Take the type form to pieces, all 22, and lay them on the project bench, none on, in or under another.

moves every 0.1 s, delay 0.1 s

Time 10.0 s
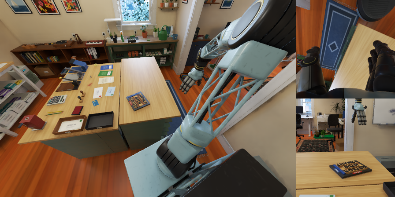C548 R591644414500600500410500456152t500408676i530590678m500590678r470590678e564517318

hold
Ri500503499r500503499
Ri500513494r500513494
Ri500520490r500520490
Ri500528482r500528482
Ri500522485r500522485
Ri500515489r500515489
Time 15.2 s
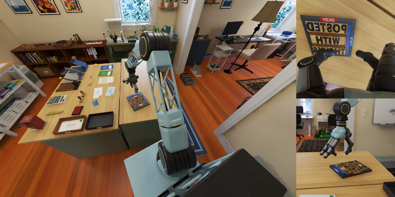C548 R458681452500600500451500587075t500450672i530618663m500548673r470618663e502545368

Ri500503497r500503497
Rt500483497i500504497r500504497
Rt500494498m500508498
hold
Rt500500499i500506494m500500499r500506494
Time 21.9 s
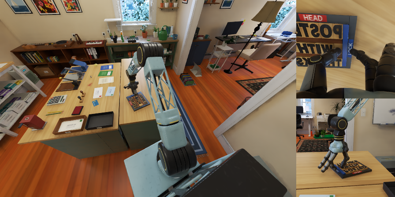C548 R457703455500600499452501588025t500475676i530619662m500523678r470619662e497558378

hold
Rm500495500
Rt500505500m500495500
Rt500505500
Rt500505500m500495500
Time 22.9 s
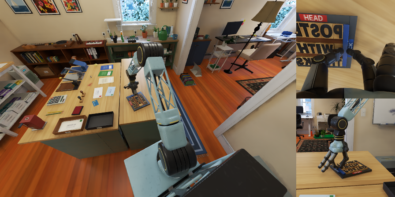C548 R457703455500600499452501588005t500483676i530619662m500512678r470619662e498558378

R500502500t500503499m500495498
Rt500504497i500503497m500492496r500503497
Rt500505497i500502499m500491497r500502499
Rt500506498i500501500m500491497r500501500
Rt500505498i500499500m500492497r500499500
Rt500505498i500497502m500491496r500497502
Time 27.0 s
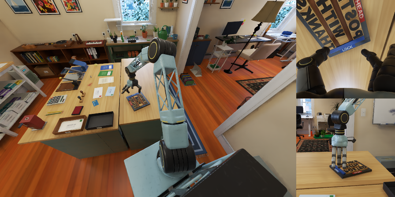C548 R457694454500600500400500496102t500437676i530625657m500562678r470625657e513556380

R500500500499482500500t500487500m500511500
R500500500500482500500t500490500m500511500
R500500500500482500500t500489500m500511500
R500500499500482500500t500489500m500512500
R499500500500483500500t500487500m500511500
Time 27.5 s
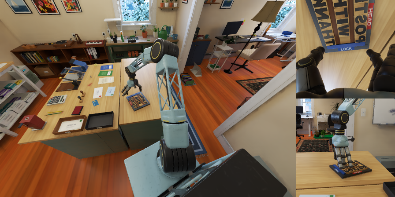C548 R457694454500600500407500464136t500420677i530625657m500580678r470625657e516557381

R501500500500489500500t500489499m500509500
hold
hold
R499501500500500500500
R500506500
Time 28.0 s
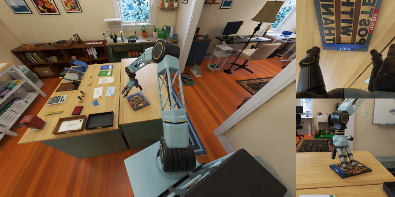C548 R457694454500600500412500452152t500408676i530625657m500591678r470625657e518558382

R500512500
R500516500
R500516500
R500512500
R500509500
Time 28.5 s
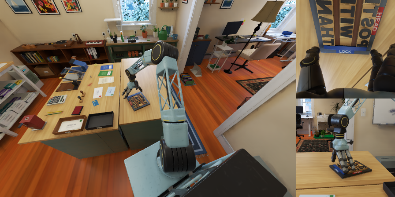C548 R457700454500600500412500452152t500407676i530625657m500591678r470625657e518561384

hold
hold
hold
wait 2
R500504500
R500507500499500501500
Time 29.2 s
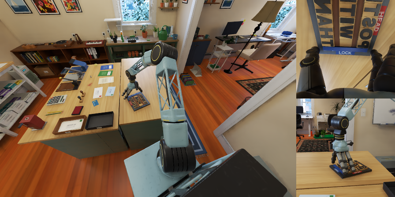C548 R457702454500600500412500452152t500407676i530625657m500591678r470625657e517562385

R500508500
R501505500
hold
R500501500
hold
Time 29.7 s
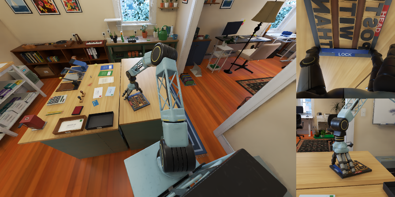C548 R457704454499600499412499452152t500407676i530625657m500591678r470625657e517564386

Rm500499500
hold
Rt500504501m500496500
Rt500506500m500495500
Rm500495500
Rt500506500m500495500
Rt500506500m500495500
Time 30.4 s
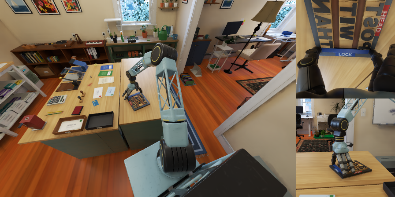C548 R457705454500600499412499452151t500411675i530625657m500586678r470625657e517564386

Rm500495500
Rt500503501m500496501
Rt500507504i500495504m500489504r500495504
R500499500t500512505i500493506m500481505r500493506
R500498500t500514505i500493506m500479505r500493506
R500498500t500514504i500492506r500492506
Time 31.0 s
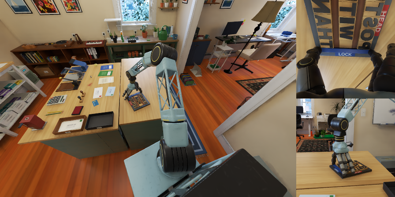C548 R457704454500600500412499452146t500413676i530620661m500583679r470620661e517564386

R500497500i500492506m500480504r500492506
R500496500i500492506r500492506
R500495500i500492505r500492505
R501496500i500492505r500492505
R502496501t500509502i500492505r500492505
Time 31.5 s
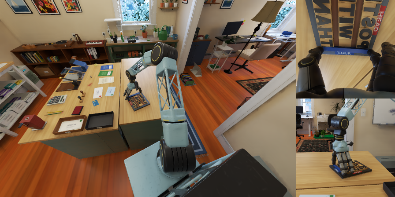C548 R456702454500600500412499452136t500420678i530608670m500579679r470608670e517563385

R503495501t500507501i500492504m500482503r500492505
R503494501t500505500i500494503
R503496501t500504500i500496502m500482503r500497502
Ri500495502m500482502r500499500
hold
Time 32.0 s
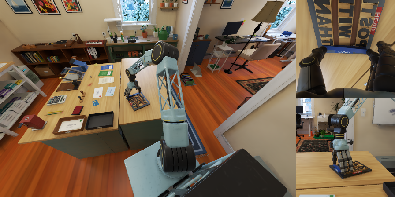C548 R456700454499600499412499452125t500429679i530599674m500577680r470600675e518561384

hold
Rr500498501
Rr500497501
Rt500497499i500505498m500487502r500502499
R504502502t500492498i500518490m500497501r500515491
R504503502t500484497i500522487m500508499r500522486
Rt500488497i500524483m500505499r500520486
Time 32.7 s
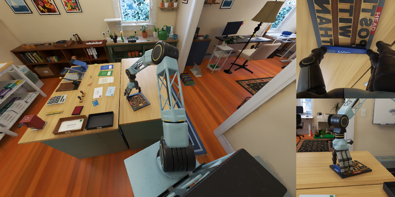C548 R456700454499600499412498452127t500427679i530601673m500578679r470602673e518561384

Rt500489498i500515489m500506499r500515489
Rt500490499i500509493m500507500
Rt500491499m500509499
Rm500504500r500501499
Rm500500501
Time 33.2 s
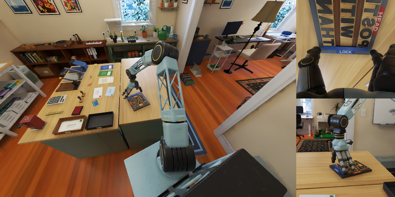C548 R457700454499600499412499452152t500409676i530625657m500591678r470625657e518562384

Rm500498501
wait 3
R500504499500500501500t500502501m500498501
R500508499t500505502i500499501m500493502r500498502
R501510499t500502501i500500499m500499500r500500499
R500509500t500502501m500498501r500499500
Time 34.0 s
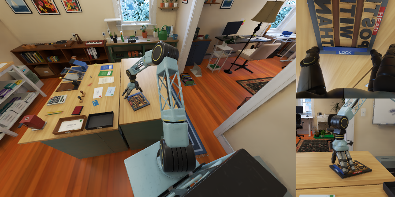C548 R457702454498600499412498452152t500408676i530624657m500589679r470624657e518562385

R500506500t500506502i500498502m500492502r500496503
R500504500t500511504i500496503m500483505r500494505
R500503500t500512504i500494505m500482504r500493506
R500503500499500501500t500511504i500492506m500484504r500492506
Ri500492506r500492506
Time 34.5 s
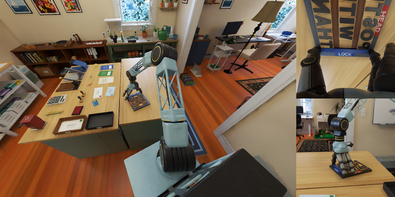C548 R457704454499600500412499452148t500411677i530618663m500583681r470618662e517564386

Ri500493505m500486503r500492505
Rt500510503i500493504m500487503r500492505
Rt500514504i500495503m500480504r500492505
Rt500515504i500496503m500479504r500492505
Rt500516504i500494503m500478504r500492504
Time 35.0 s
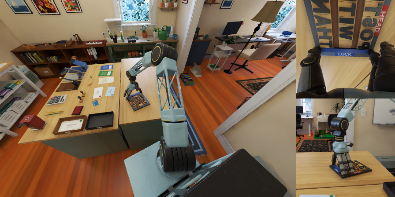C548 R457704454499600499412499452147t500412677i530606671m500582681r470607670e517564386

Ri500496502m500477504r500492504
Ri500500499r500493504
R501503500i500498501
Ri500496502
hold
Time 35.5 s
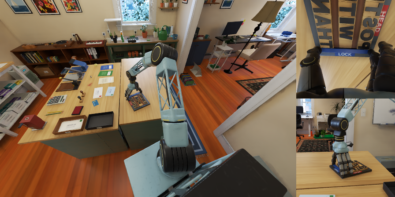C548 R457704454499600499412499452146t500412677i530603673m500582680r470596676e518564386

hold
R501502500i500497501r500499500
R501500500
R501499500
R501498500t500516504i500498501
R501497500
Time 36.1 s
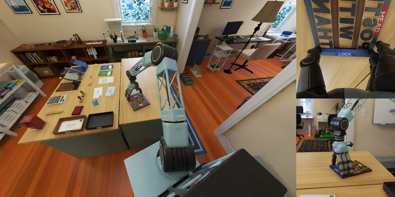C548 R457704454499600499412498452146t500413677i530596676m500582680r470594676e518563386

R501496500
R500495500
R500496500t500514504m500475505
R500497500
hold
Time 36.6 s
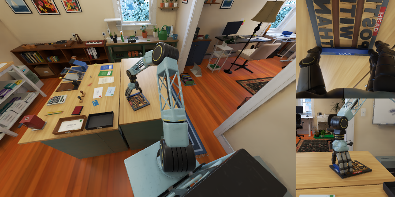C548 R457702454498600499412498452146t500414677i530595676m500583680r470594676e519563385

hold
hold
R500497500501500499500
R500493500
R499490500
R499490500
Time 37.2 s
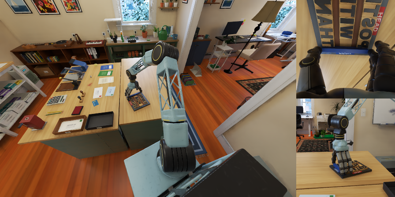C548 R457701454499600500412499452146t500413677i530595676m500582680r470594676e518562384

R498492504
R495493509
R491496517
R487498524e493518511
R485501528
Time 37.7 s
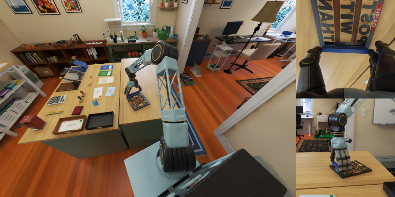C548 R455697457499600500412499452146t500413677i530595676m500582680r470594676e517562385

R484504529
R485508525
R487511521
R492512515
R495512509
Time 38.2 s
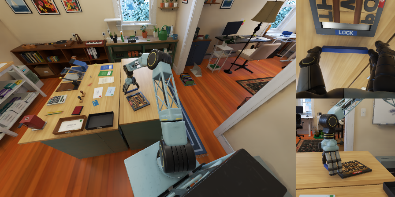C548 R448700470499600499412498452146t500413677i530595676m500582680r470594676e512575391

R497511504
R499508501
R500506500
hold
hold
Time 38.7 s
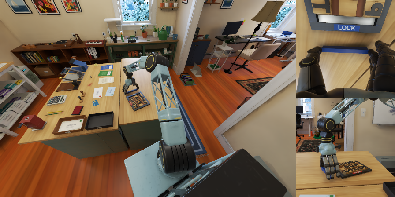C548 R447705473499600499412499452146t500413677i530595676m500582680r470594676e509579393

R500500500
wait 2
R500501500
hold
R500501500
hold
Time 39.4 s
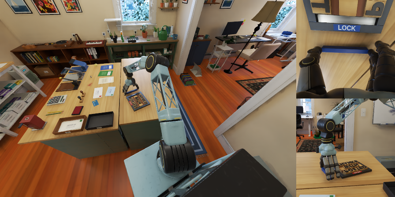C548 R447705473499600500412499452146t500413677i530595676m500582680r470594676e509580393

hold
R500501500
hold
R500502500
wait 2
Rt500510503m500481504
Rt500503501m500494502
R500501499t500499500m500501500
hold
Rm500501500
Rt500500501
Rt500499501
R500500500m500500501
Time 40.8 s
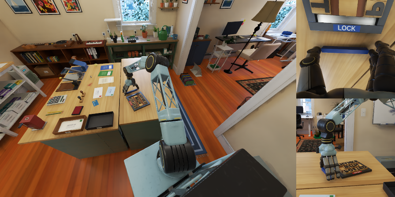C548 R447706473499600500412499452151t500411677i530595676m500585680r470594676e509580393

R500499500
R500494500t500501500
R501488500t500499499i500515492m500502499r500515492
R502482499t500498499i500519489m500504498r500520489
R503481497i500519489r500522487
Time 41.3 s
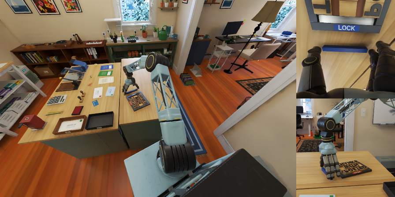C548 R447703473499600500412499452152t500410677i530602673m500586680r470601673e510579393

R502486498t500498499i500516489m500503499r500517488
R501494499i500512491m500502499r500511491
Rr500507494
Ri500504496
Ri500503497
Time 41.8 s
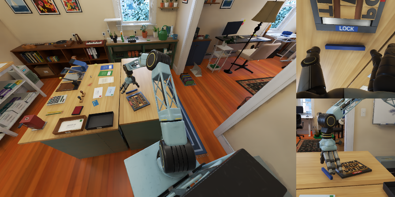C548 R448698472499600500412499452152t500408676i530622660m500590678r470623658e511575391

R503499499t500503500m500497500r500501499
R507498496t500504500m500495500
R511496494t500507500m500492500
R511496492t500509500m500491500
R511497493t500510500m500490500
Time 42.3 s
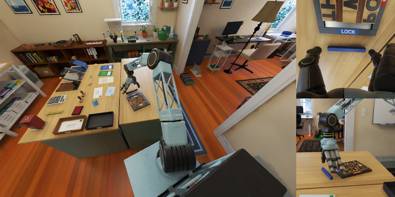C548 R450697470499600500412499452146t500414677i530621660m500583678r470625657e512573390

R511498492499500500500t500509499m500491499
R512496493t500507499m500490499
R511497493t500506499m500496499
R511498493t500506500m500496500
R511499493t500507500m500494500
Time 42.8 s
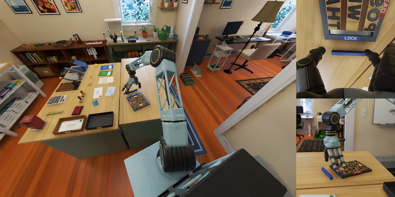C548 R456696467499600499412498452121t500426676i530621660m500570678r470625657e517568388

R512498493500500501500t500508500m500491501
R512498492t500509500m500494500
R511499493t500508500m500494500
R511500493t500507500m500495500e511497498
R511501493499500500500t500507500m500493500
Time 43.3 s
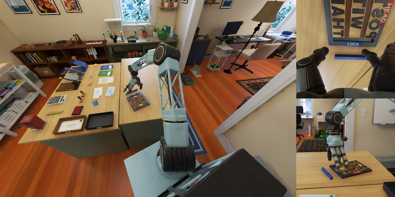C548 R461695463498600499412498452101t500436676i530621660m500561678r470625657e521564386

R512501492t500507500m500491500
R511500493t500508500m500489500
R510501492t500508500m500489500
R511501493t500507500m500489500
R511502493t500507500m500495500
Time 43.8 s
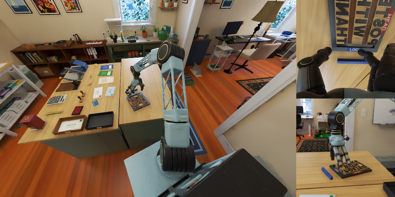C548 R467696459498600499412497452078t500446676i530621660m500547678r470625657e526561384

R512502493500500501500t500508500m500495500
R512502493t500510500m500495500
R509502495t500511500
R504504497t500505500m500495500
R501507499t500505500m500496500
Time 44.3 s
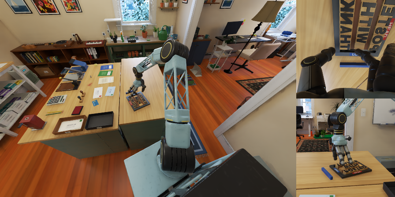C548 R472697456497600499412496452058t500458676i530621660m500539678r470625657e530559383

R500508500t500503499m500496499r500499501
R500507500t500508498i500501499m500489498r500495504
R500506500t500503500i500504497m500499500r500501500
R500504499t500505499i500502498m500493499r500499501
R500502500t500499501i500504496m500504501r500503498
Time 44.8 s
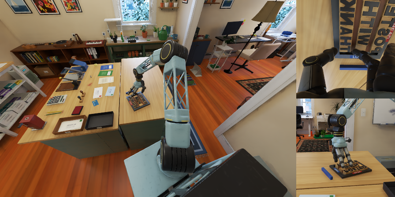C548 R472700456497600499412496452045t500464675i530622660m500532677r470623658e530560384

hold
hold
R500503500
R500507499
R500509499
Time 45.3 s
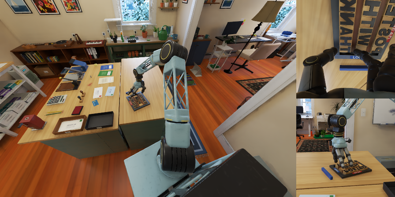C548 R472701456497600499412496452049t500463676i530625657m500535678r470625657e530561384

R500507499
R500504500
R500504500
Rm500501501
hold
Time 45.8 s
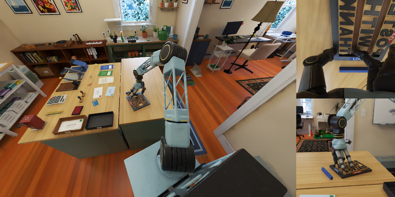C548 R472703456496600499413496452049t500462676i530625657m500535677r470625657e529562385

hold
Rt500504500m500498501
Rt500501500m500496501
hold
hold
Rm500495500
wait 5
Rm500500501
Rt500504499i500498502m500496499r500499501
Rt500506498i500493506m500492498r500495505
Ri500493506r500492507
Rt500506499i500492506r500491507
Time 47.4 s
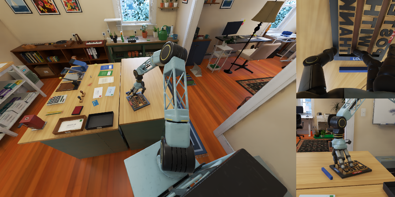C548 R472703456496600498413496452047t500462676i530623659m500532677r470624658e530562385

Ri500492506m500497500r500492506
Ri500492506r500494505
Ri500492505r500492505
Ri500492505r500493505
Ri500492505r500495503
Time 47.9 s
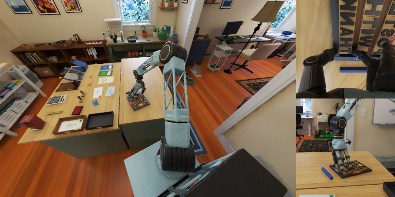C548 R472703456496600499412496452041t500464676i530611668m500528676r470612667e529562385

Ri500492504r500496503
Rr500498501
Rr500498501
Rr500500499
Ri500499501r500499500
Rr500497501
Rr500495503
